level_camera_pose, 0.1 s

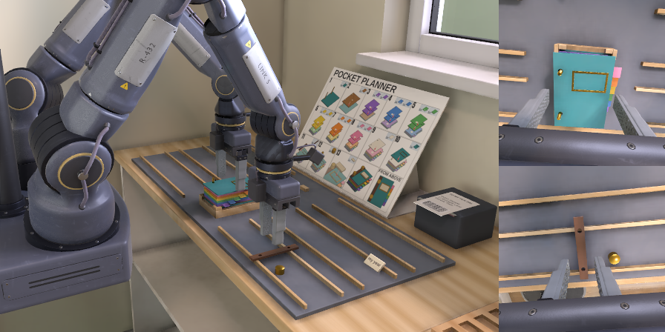R 46 488 944, 0 100 0, 48 0 -88, 33. L -40 472 1185, -1 100 0, 48 0 -88, 85. Base. Camera 552, 0 35 94, 100 -1 0
R511622486500600500548500412033 L490618546499600500548500412085 B500500500

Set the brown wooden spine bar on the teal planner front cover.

R511626486500600500548500412033 L488613549500600499548500412085
